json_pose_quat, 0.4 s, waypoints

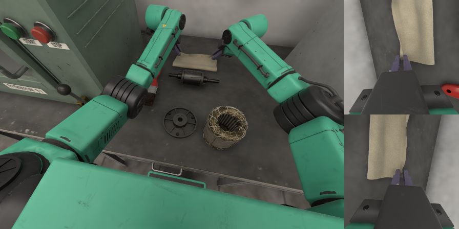R 709 -76 28, 49 30 -82, 85 5 52, 10. L 705 94 28, 48 -25 -84, -86 3 -50, 9. Camera 121 13 455, 48 9 -87, 19 -98 0
{"right": {"position": [0.709, -0.076, 0.028], "rotation": [0.091, 0.627, 0.719, 0.285], "gripper": 0.010}, "left": {"position": [0.705, 0.094, 0.028], "rotation": [0.097, -0.644, 0.711, -0.266], "gripper": 0.009}}

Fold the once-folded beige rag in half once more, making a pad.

{"right": {"position": [0.707, -0.081, 0.059], "rotation": [0.088, 0.631, 0.720, 0.275], "gripper": 0.019}, "left": {"position": [0.697, 0.094, 0.069], "rotation": [0.080, -0.745, 0.609, -0.260], "gripper": 0.025}}
